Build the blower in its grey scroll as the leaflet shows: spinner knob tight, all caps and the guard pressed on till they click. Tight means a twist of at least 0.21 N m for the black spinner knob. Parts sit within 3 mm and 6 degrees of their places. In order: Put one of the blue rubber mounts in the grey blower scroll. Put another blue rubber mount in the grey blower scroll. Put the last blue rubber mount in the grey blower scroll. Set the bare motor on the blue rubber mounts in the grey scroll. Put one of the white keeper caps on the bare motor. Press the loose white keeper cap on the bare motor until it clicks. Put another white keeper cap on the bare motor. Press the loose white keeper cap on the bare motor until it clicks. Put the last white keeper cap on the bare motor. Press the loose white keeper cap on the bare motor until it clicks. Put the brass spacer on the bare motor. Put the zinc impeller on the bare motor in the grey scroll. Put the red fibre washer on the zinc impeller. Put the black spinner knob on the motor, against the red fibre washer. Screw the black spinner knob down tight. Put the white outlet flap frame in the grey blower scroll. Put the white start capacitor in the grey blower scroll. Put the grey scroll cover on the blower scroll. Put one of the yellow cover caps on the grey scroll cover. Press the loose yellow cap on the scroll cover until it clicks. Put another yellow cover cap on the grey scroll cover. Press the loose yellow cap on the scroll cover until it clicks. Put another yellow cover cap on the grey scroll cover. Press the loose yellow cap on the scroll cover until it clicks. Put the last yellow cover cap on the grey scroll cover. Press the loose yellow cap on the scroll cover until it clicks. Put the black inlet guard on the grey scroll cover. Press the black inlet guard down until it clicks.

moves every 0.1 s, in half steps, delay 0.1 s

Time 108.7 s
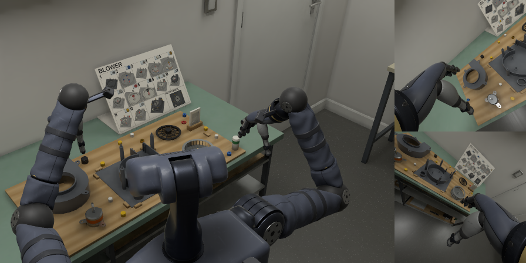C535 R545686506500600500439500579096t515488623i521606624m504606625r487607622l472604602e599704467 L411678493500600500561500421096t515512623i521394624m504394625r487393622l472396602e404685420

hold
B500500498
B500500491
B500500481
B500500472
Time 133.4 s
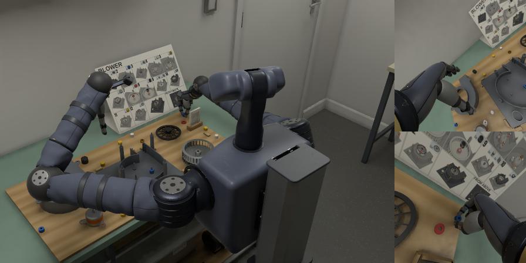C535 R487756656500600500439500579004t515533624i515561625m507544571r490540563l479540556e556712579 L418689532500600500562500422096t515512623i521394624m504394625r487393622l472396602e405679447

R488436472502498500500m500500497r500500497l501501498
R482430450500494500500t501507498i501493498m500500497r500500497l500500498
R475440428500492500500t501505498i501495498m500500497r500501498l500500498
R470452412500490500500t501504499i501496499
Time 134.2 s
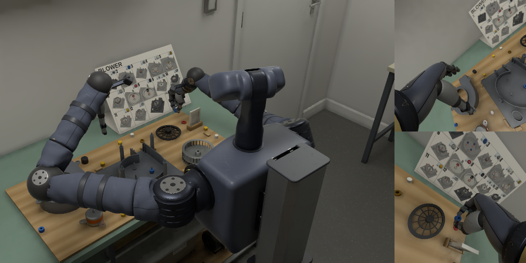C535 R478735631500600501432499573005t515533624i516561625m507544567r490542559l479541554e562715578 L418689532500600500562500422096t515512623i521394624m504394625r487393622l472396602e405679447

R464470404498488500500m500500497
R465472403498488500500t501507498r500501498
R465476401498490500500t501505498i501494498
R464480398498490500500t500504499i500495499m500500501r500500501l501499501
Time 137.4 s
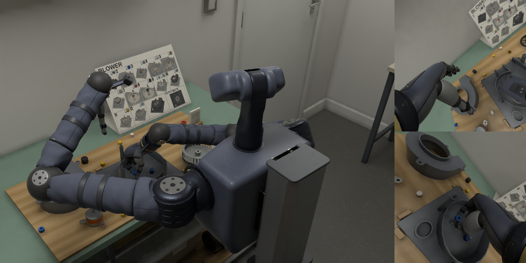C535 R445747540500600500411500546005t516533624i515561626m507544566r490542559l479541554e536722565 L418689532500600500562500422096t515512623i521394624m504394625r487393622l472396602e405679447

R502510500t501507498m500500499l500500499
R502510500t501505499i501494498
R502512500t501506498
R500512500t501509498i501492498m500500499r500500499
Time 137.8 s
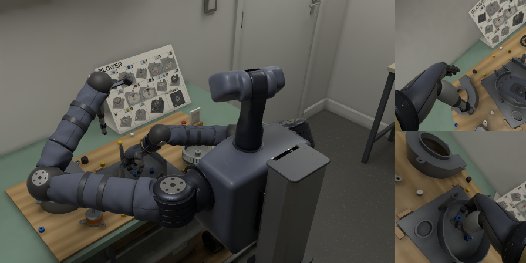C535 R445748540500600500411500546004t516533624i516560625m507544566r490542559l478541553e537722565 L418689532500600500562500422096t515512623i521394624m504394625r487393622l472396602e405679447

R500512500m500500498r500501498l501501499
R500512500m500501498
R500512500t500508498i501493498l500501499
R500512500t500506498i501495498
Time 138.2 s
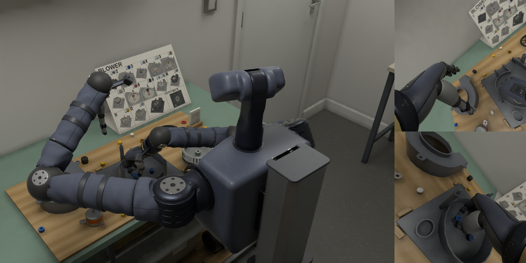C535 R446751540501600500411500546005t516533625i516560625m507545564r490543557l479541552e537724564 L418689532500600500562500422096t515512623i521394624m504394625r487393622l472396602e405679447

R500512500t500505499i500496499m500499501r500500501l500499501
R500510500t500504499i500497499m500499503r500499502l501499502
R500510500t501506498i501495499m500499504r500499503
R500508500t501507498i501493498m500500502r500499501
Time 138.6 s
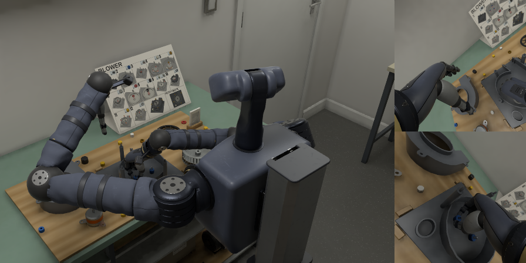C535 R446753540500600500411500546005t516533625i515561625m507544565r490542558l478541553e538725564 L418689532500600500562500422096t515512623i521394624m504394625r487393622l472396602e405679447

R500506500i501494498
R500502500t501508498i501493498m500500498r500500499l500500499
Rt501509497i501492498r500501498
Rm500500497l500501498
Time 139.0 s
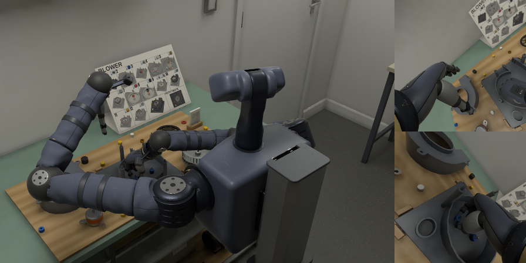C535 R446754540500600500411500546004t516533624i516560625m507544565r490542558l478541553e538725563 L418689532500600500562500422096t515512623i521394624m504394625r487393622l472396602e405679447

Rr500501498
Rm500501498 Li498500500m500512501r500507501l500501500
Rl500500499 Li496500500m500543488r500533498l502518507
Li495500500m501558464r502561474l505549500
Lm502544455r502555453l507562474
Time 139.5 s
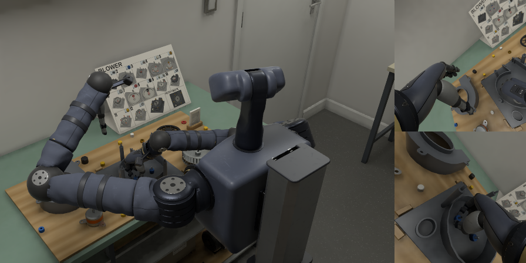C535 R446754540500600500411500546005t516533624i516560625m507545563r490543557l478542552e538725563 L418689532500600500562500422094t515512623i519394624m504411625r487405623l472400604e405679447

Li498500500m502520465r504531452l505544455
Lm501505485r502506471l503515461
Lm500502493r500501488l501500480
Lm500500495r500500495
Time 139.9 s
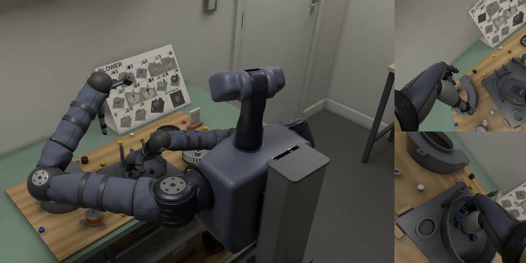C535 R446754540500600500411500546005t516533624i516560625m507545563r490543557l478541551e538725563 L418689532500600500562500422072t515512623i516395624m506456579r490460571l478462567e405679447

Rt500505499i500495499 L499492498t500493501i500507501l501500496
R500498500t500501500i500499500 L496474493t500488501i500511501
Rt500499500i500501500 L488474483500492500500t500487501i500512501
R502498500t500498500i500503500 L477500469500478500500t500487500i500513500
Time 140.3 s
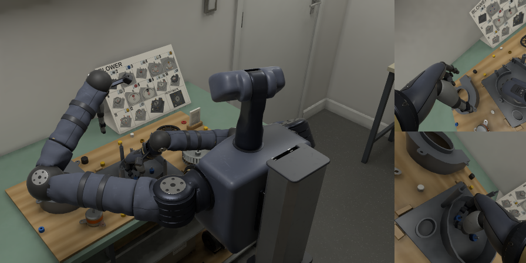C535 R446754540500600500411500546006t516532624i515561626m507545563r490543557l478541551e538725563 L417687531500600500562500422062t515506624i516402625m506456574r490460567l479461560e405678447

R502488500t500496500i500504500 L466530456500468500500t500487500i500514500
R501468502t500495500i500505500m500500502r500499502l500500501 L458552446500464500500t500487500i500513500
R509446506m500498504l500500503 L455560439500462500500t500487500i500513500
R523428516m500499503r500498506l501499503e506466526 L457562440500462500500t500489500i500512500
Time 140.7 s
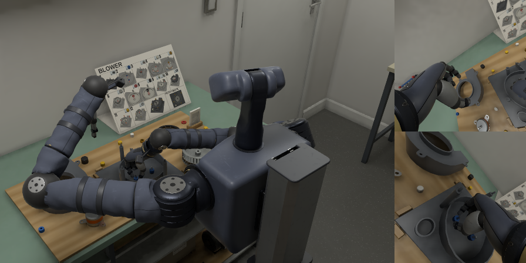C535 R446751541500600500411500546011t516529624i515565626m507545563r490542557l478541551e538724564 L411692523500600500577500437037t515490624i516418625m506456574r490460566l479461559e405681440

R543426527m499499506r500500504l501498505 L459562442500464500500t500491500i500510500
R562436540m499500505r500499503l501499503 L458560444498464500500t500492500i500504500
R573450545t499500500r500500502l500500503 L456560444498462500500t500498500i499503500e506512444
R579456548m500501503r500500502l500500502 L456560444500462500500t500497500
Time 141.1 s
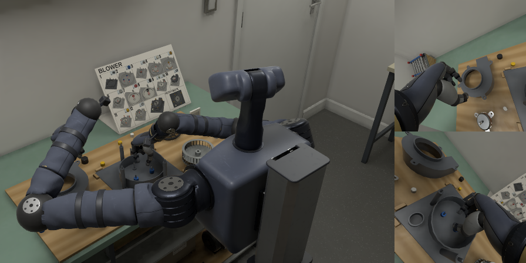C535 R455736546500600500411500546014t516527624i515567626m506543570r490541562l478540556e543718571 L401705510501600500592500461019t515477624i516430625m506456574r490460566l479461559e405686427

R581456547m500500502r500500502 L454560443500462502500t500495499i500507499r500500499
R581454547m500500502r500500502l500500501 L454560443498462501500t500498500i500501500
R579454547m500500502l501500501 L456560446498462500500i500499500
R579456548r500500502 L454562445500464500500
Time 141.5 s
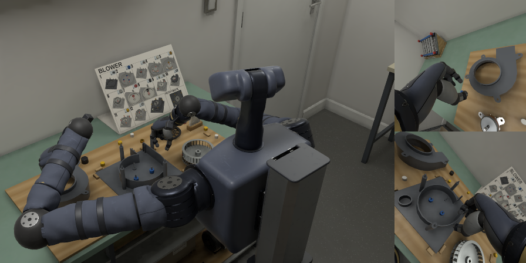C535 R472726556500600500411500546014t515527624i516567626m506543573r490541564l478540558e558715578 L391718497500600500599500488013t515473624i515435625m506456574r490460566l479461559e407688416

R579458548 L453562441500464500500t500501500
R581456547l500499501e586468517 L455562439500462500500
R581460547 L462566447500466500500
R577470546 L471572460500472502500
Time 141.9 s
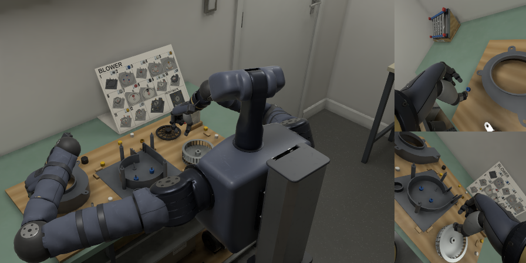C535 R489717566500600500411500546014t515527624i516567626m506544574r490541566l479539559e575709582 L381732485501600500599499517016t515475624i515432625m506456574r490460566l479461559e409690408

R561490538 L482570473500482502500
R534516521 L491558485
R513528507 L498540493500498500500
R502518500500498500500
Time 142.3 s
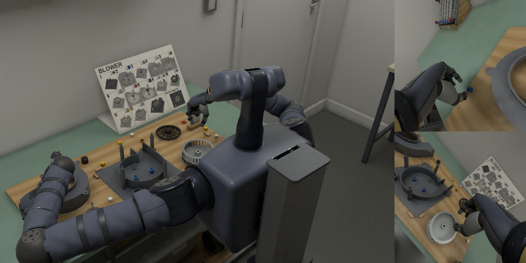C535 R502716574500600500411500546014t515527624i516567626m506544574r490541566l479539560e592707581 L377748478500600500595500530016t515475624i515432625m506456574r490460566l479461559e411693405

L500504500
hold
hold
L501514502
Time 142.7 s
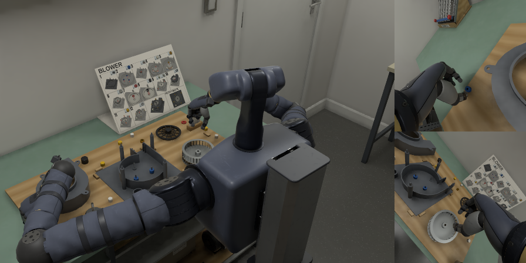C535 R502717574500600500411500546014t515527624i516567626m506544574r490541566l479539560e593707581 L376749478500600500595500531016t515475624i515432625m506456574r490460566l479461559e411693405

L501530504
L501534502
L502528500e499502506
L502518500
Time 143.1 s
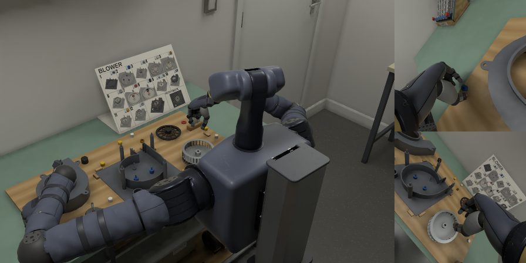C535 R502717574500600500411500546014t515527624i516567626m506544574r490541566l479539560e593707581 L377755479500600500595500531016t515475624i515432625m506456574r490460566l479461559e411695406

hold
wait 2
Lt500495500i500504500
hold
Li500504500
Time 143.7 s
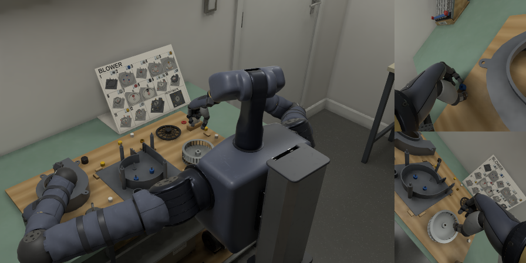C535 R502717574500600500411500546014t515527624i516567626m506544574r490541566l479539560e592707581 L377756479500600500595500530015t515474624i515432625m506456574r490460566l479461559e411695407

Lt500496500i500505500
Lt500501500i500501500
Lt500496499i500505499m500500499l500500499
Lt500498500i500502500m500500501l500500501
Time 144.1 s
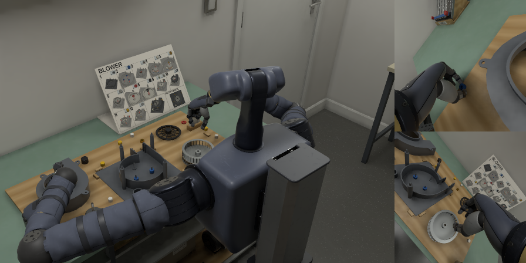C535 R502717574500600500411500546014t515527624i516567626m506544574r490541566l479539560e592707581 L377756479500600500595500530007t515469624i515437625m506456574r490460566l479461559e411695407

Lt500497499i500503499m500501500l500501500
Lt500494498i501507498m500500498r500499498l500500498
Lt500493498i501508498m500500497r500500497l501500497
Lm500500497r500500497
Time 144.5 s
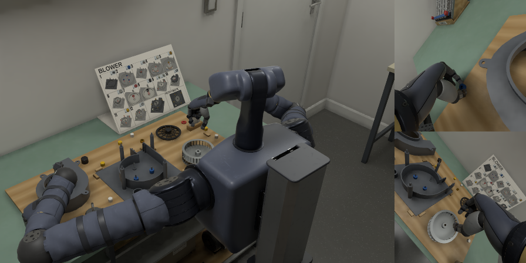C535 R502717574500600500411500546014t515527624i516567626m506544574r490541566l479539560e592707581 L377756479500600500595500530005t515468624i516439625m506456574r490460565l479461559e411695407

Lm500500497r500500497l501499497
Lt501492498i501507498m500500497r500500497
Lm500500497r500500497l500500498
Lm500500497r500500497l500500498
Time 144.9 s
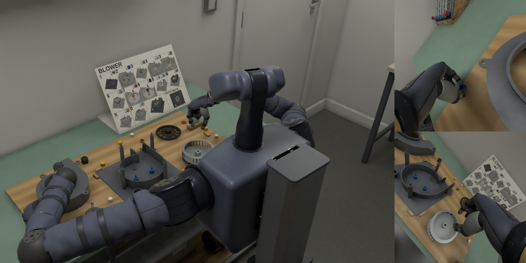C535 R502717574500600500411500546014t515527624i516567626m506544574r490541566l479539560e592707581 L377756479500600500595500531005t515468624i516440625m506456569r490460561l479460555e411695407

hold
Lm500500497r500499497l500499498
L500488500
L501468502m500500497l500499498
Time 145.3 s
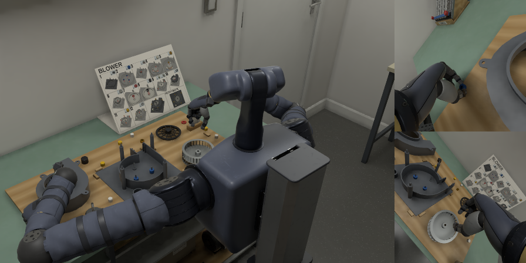C535 R502717574500600500411500546014t515527624i516567626m506544574r490541566l479539560e592707581 L377756479500600500595500530005t515468624i516440625m506456566r490460558l479460552e411695407

L511448513498498500500
L525436531498496500500m500499498r499499499l500499499
L541442551500492500500
L553458567500488500500
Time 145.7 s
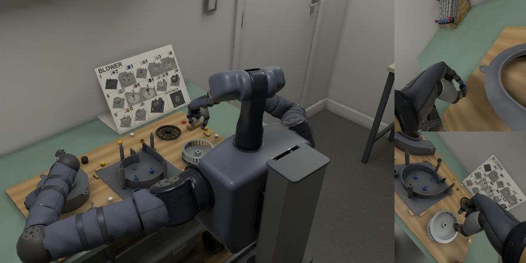C535 R502717574500600500411500546014t515527624i516567626m506544574r490541566l479539560e592707581 L380744483500600500594500533005t515468624i516440625m507455563r490459556l478459551e409694409

L561472579500488500500r500498499e484518595
L564480582500488500500e485490603
L564480582500488500500e485450603
L565476578498488500500e490426605
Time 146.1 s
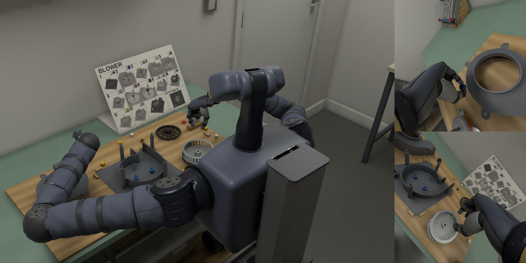C535 R502717574500600500411500546014t515527624i516567626m506544574r490541566l479539560e592707581 L394739500500600500591500541005t515468624i516440625m507455563r490457555l478458551e406696428

L566476576498488500500e501430603
L567480577500488500500e511442604
Re500502500 L567486579500488498500e521452604
L565490580500488498500e530466602
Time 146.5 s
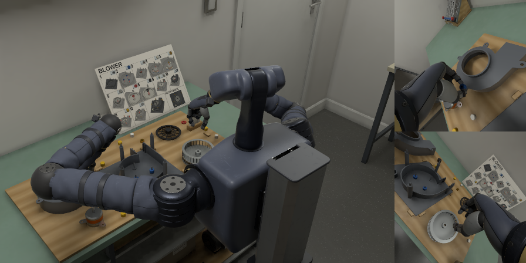C535 R502717574500600500411500546014t515527624i516567626m506544574r490541566l479539560e593707581 L408734517500600500587501549005t515468624i516440625m507455563r490457555l478458551e406681451

L564494582500486498500e539466600
L566496581500486500500e550458603
L568496581500488500500e560450597
L568498581500488500500e569454594
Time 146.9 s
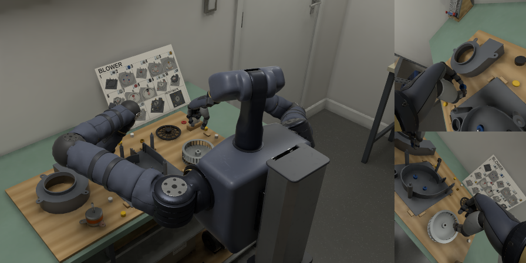C535 R502717574500600500411500546014t515527624i516567626m506544574r490541566l479539560e592707581 L422733535500600499581501558005t515468624i516440625m507455563r490457555l478458551e415673474

L566500581500488500500e580462592
L565504580502488499500e583478587
L558522572502488499500e575510572
L544548556500492500500
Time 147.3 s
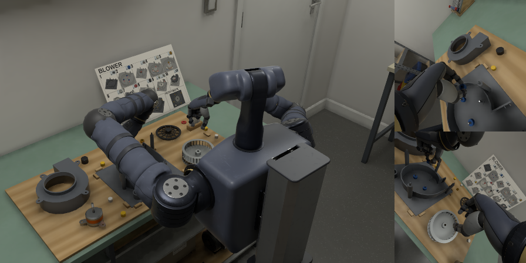C535 R502717574500600500411500546014t515527624i516567626m506544574r490541566l479539560e592707581 L437734552500600500575500566005t515468624i516440625m507455563r490457555l478458551e432665494

L527560533500496500500
L511554513
L502536500
L500514498
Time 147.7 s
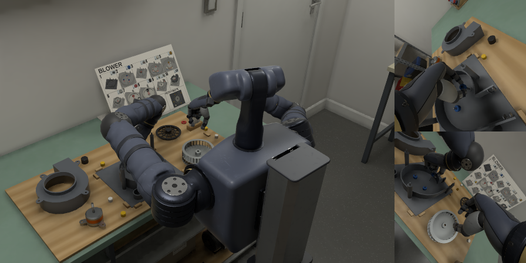C535 R502717574500600500411500546014t515527624i516567626m506544574r490541566l479539560e592707581 L442746559500600499573500568005t515468624i516440625m507455563r490457555l478458551e441675503

hold
hold
hold
hold
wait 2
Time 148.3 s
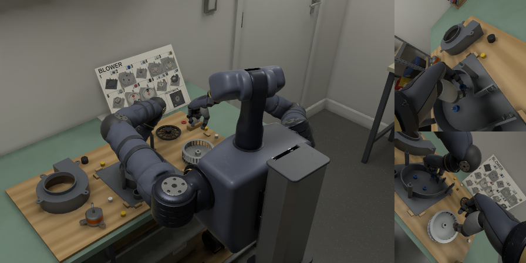C535 R502717574500600500411500546014t515527624i516567626m506544574r490541566l479539560e593707581 L442746558500600500573500568005t515468624i516440625m507455563r490457555l478458551e441675503

L499500498
hold
hold
hold
L500502500
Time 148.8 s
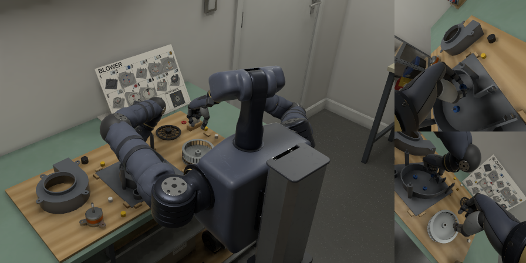C535 R502717574500600500411500546014t515527624i516567626m506544574r490541566l479539560e593707581 L442746558500600500573500568005t515468624i516440625m507455563r490457555l478458551e441675503

L499506498
L497510495
L497512495
L499514498
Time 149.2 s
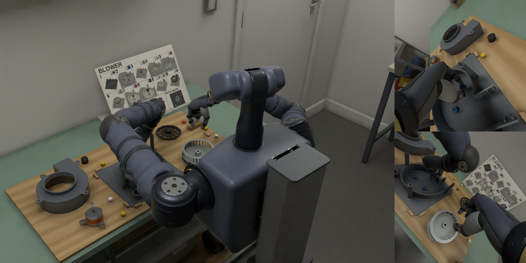C535 R502717574500600500411500546014t515527624i516567626m506544574r490541566l479539560e593707581 L441748558500600500573500568005t515468624i516440625m507455563r490457555l478458551e440676502

L500512500
L500514500
L498512500
L498512500
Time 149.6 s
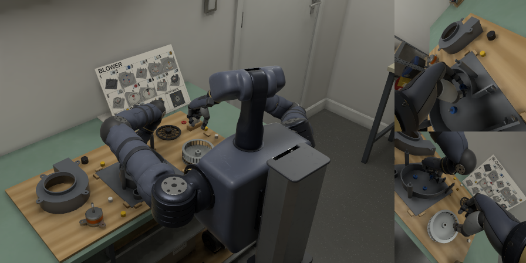C535 R502717574500600500411500546014t515527624i516567626m506544574r490541566l479539560e593707581 L442750558500600499573500568005t515468624i516440625m507455563r490457555l478458551e441677503

L498512500
R498500500 L497512497
L497512497
L498512500
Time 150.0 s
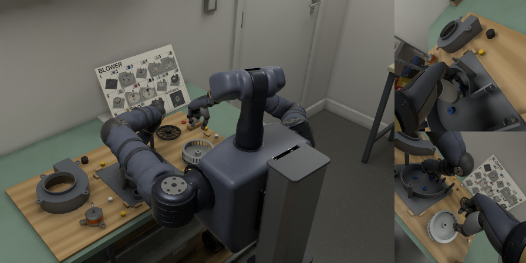C535 R502717574500600500411500546014t515527624i516567626m506544574r490541566l479539560e592707581 L441753558500600500573500568005t515468624i516441625m507455563r490457555l478458551e441678503

L498514500
L498510500
hold
L498500500
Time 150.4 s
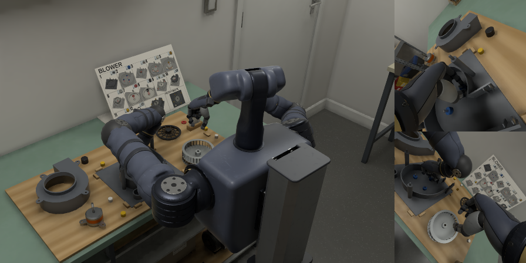C535 R502717574500600500411500546014t515527624i516567626m506544574r490541566l479539560e592707581 L441754558500600500573500568005t515468624i516441625m507455563r490457555l478458551e441680503

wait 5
Lt501495499i501503499
Lt500499500i500501500
L498500500t500501500i500499500
L500494500t500503500i499497500
L500476500t500503500i499496500
L499452498t500503500i499496500
